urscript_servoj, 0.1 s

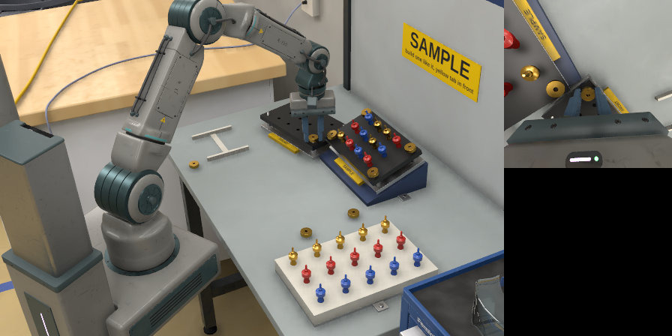R joints -1 37 -15 92 12 53 123, 604 -96 862, 0 0 -100, -62 79 0, 25. Torso joints 435. Base. Camera -667 -939 1782, 64 53 -55, 60 -80 -7
servoj([-0.0094, 0.6392, -0.2656, 1.6100, 0.2040, 0.9188, 2.1439])
rq_move(197)
set_torso([0.435])
set_base([0.000, 0.000, 0.0000])

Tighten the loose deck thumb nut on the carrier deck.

servoj([0.0415, 0.6363, -0.1925, 1.6050, 0.1436, 0.9221, 1.9800])
rq_move(174)
set_base([0.000, 0.000, -0.0003])
